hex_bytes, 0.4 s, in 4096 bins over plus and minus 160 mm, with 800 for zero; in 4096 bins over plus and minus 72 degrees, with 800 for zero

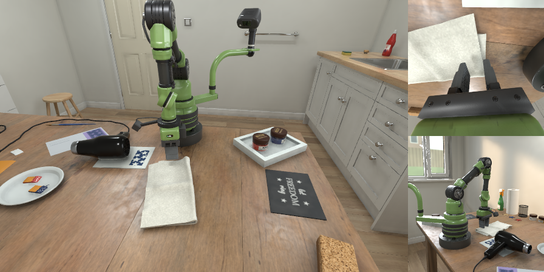R -103 368 556, 0 100 0, -15 0 99, 30. Camera 424, 0 48 88, 100 0 0

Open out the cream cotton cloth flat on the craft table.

9206636D4803801B8BADC
